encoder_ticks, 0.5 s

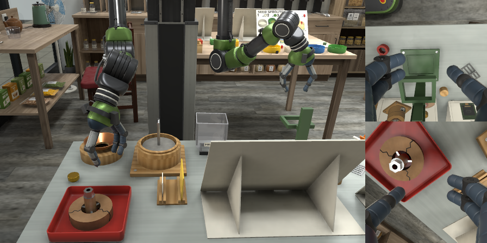R joints -8 29 76 -28 -75 -137, 693 -190 916, 1 -1 -100, -81 58 -1, 56, tips 0 -37 146, 12 36 147, -12 36 146. L joints 33 -4 133 -30 -99 -143, 344 453 983, 0 0 -100, 13 99 0, 55, tips 0 37 145, 12 -35 146, -12 -36 146. Torso joints 656. Base. Camera 1419 -37 1356, -90 6 -43, 6 100 1
1962,2380,2908,1735,1198,493,56,0,-37,146,12,36,147,-12,36,146,2419,1999,3563,1707,921,425,55,0,37,145,12,-35,146,-12,-36,146,656,0,0,2048

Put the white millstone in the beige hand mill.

1873,2299,3052,1770,1161,414,56,0,-37,146,12,36,147,-12,36,146,2419,1999,3562,1707,921,425,55,0,37,145,12,-36,146,-12,-35,147,656,0,0,2048
